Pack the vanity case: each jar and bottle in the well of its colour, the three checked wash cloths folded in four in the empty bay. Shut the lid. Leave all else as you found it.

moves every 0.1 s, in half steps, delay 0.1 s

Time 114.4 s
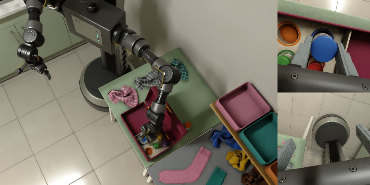C567 R380842421500600500415500552110e382772496 L525925348474595485450500587041e556825412

L497510501
L499510502
L500510500
L500512500
L500512500
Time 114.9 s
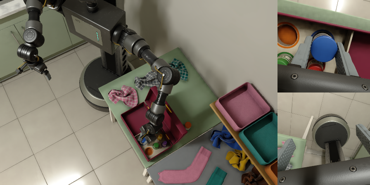C567 R380842421500600500415500552110e382772496 L525927348474595485450500587041e556827412

L500510500
L500504500
hold
hold
L499500502500498500514
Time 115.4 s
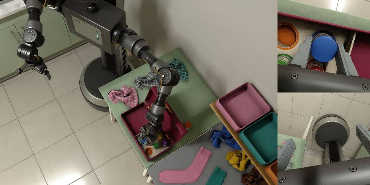C567 R380842421500600500415500552110e382772496 L525930348474595485450500587041e555828411

L499500502500498500510
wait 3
L500500500
hold
hold
L500494500
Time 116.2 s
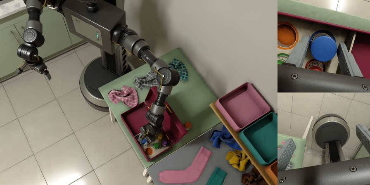C567 R380842421500600500415500552110e382772496 L525930348474595485449500586051e556828411

L502488501
L502478501
L502468504
L502454504
L503440507500500500504
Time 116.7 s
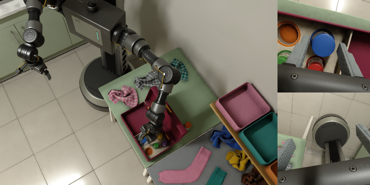C567 R380842421500600500415500552110e382772496 L525925348474595485449500586051e557826412

L503426509501498498500
L504416512501496498500
L504408515500496500500e510450531
L506402519500494500500e511446537
L513400524500492500500e515450542
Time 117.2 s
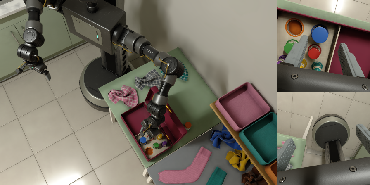C567 R380842421500600500415500552110e382772496 L526904351475595484447500585055e560816419

L519402528503492499500e518456544
L530404533501490498504e520460548
L540408537501490498500e521460554
L548416543500488500500e523464558
L556422546502488501500
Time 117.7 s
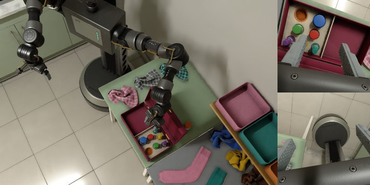C567 R380842421500600500415500552110e382772496 L533882358477596482441501581059e566805431

L562440551502488501500
L569454555500488500500
L578472559501486498503
L585484564501486498500
L586496565500486500496
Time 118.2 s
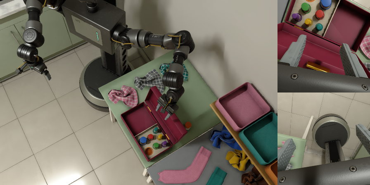C567 R380842421500600500415500552110e382772496 L552867373478595479431500572062e574801448

L586500565500486500500
L589504562500486500500
L583512555500488500500
L577526544500490500500
L570542532501492498500
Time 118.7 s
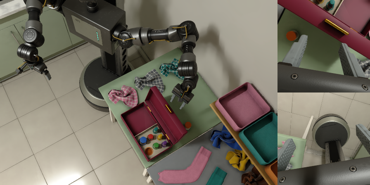C567 R380842421500600500415500552110e382772496 L573869388480595476423500564058e582804466

L563562515501494498500
L555576502
L549588493
L548592490
L545590488
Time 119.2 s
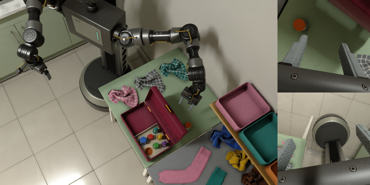C567 R380842421500600500415500552110e382772496 L588887390481595476421500562058e587812468

L542586485
L536580483
L531570480
L524562476
L518554471
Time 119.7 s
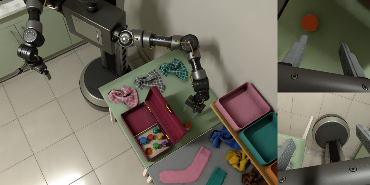C567 R380842421500600500415500552110e382772496 L598907386481595476421500562058e588824460

L512548469
L509542470
L507534473
L506528477
L505520486
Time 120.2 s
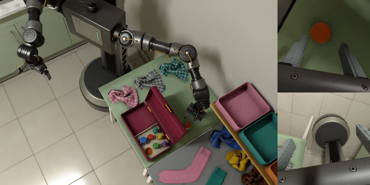C567 R380842421500600500415500552110e382772496 L601920378481595476421500562058e587832450

L501512491
L501504496
hold
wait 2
L498504499
L497510498500500500503
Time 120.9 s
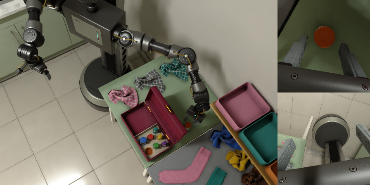C567 R380842421500600500415500552110e382772496 L601922376481595475421500561058e586834447

L495522494
L493530493
L491534492500500500495
L493532493
L493526493
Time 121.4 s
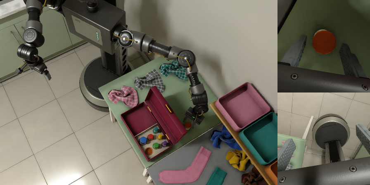C567 R380842421500600500415500552110e382772496 L600928374481595476421500561057e585838445

L496516495
L498506499
hold
hold
hold
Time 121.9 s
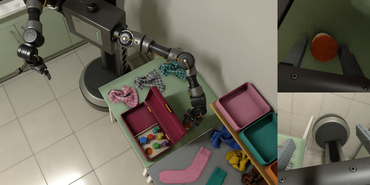C567 R380842421500600500415500552110e382772496 L599932373481595476421500561056e585840443

L500500500500500500460
L500500500500500500460
L500500500500500500460
L500498500500500500460
hold
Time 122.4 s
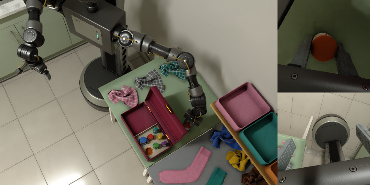C567 R380842421500600500415500552110e382772496 L599932373481595475421500561041e585840443

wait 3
L498494503
L497488505
L495480511
L491472516
L486462524
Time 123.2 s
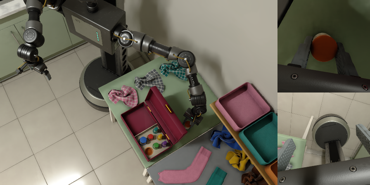C567 R380842421500600500415500552110e382772496 L599929375481595475421500561041e585838445

L481458531
L476456534
L473456535
L472452534
L473448532
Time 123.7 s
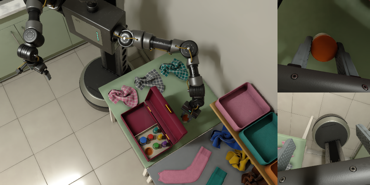C567 R380842421500600500415500552110e382772496 L593918383481595475421501561041e588830456

L473438528
L472426522
L471412517
L472404512
L473398508
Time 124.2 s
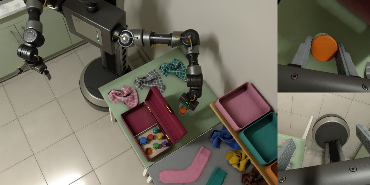C567 R380842421500600500415500552110e382772496 L586900389481595475421501561041e589820466

L475396505
L474392506
L472394505
L471402499
L467412492e467442494
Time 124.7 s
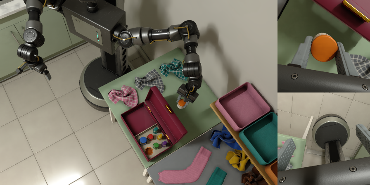C567 R380842421500600500415500552110e382772496 L579873390481595475421500561041e584807470

L458430476e461442483
L449448462e464456468
L440468443e471476451
L433486432e475488438
L432498423
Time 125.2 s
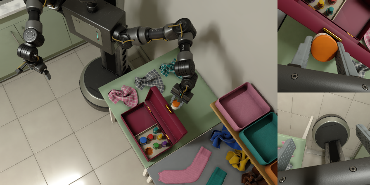C567 R380842421500600500415500552110e382772496 L567859381481595476421500561041e576795463

L431504420
L433516422
L436528424
L444542427
L451554427
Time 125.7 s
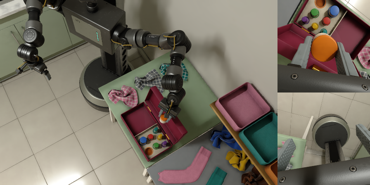C567 R380842421500600500415500552110e382772496 L550863361481595476421500561041e567795444

L456566430
L459570433
L458574434
L461574437
L466578440
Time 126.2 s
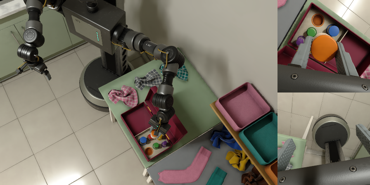C567 R380842421500600500415500552110e382772496 L538880343481595476421500562041e558802426

L474578450
L483582461
L492584473
L501586484
L506586495
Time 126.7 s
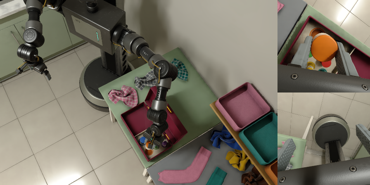C567 R380842421500600500415500552110e382772496 L533902333481595476421500561041e551814412

L508578498
L508568498
L507554500
L504542501
L502530501
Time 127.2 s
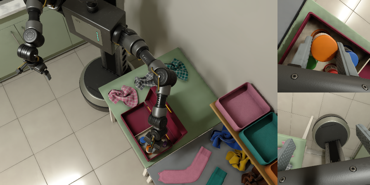C567 R380842421500600500415500552110e382772496 L534920332481595476421500561041e551825408

L502520501
L502512501
L502508501
hold
hold
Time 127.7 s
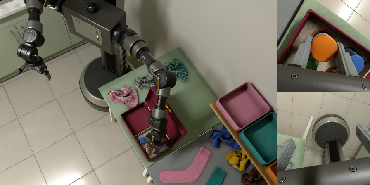C567 R380842421500600500415500552110e382772496 L535925332481595476421500561041e550828407

hold
L500500500
L500504500
L501508498
L501510498
L498512499
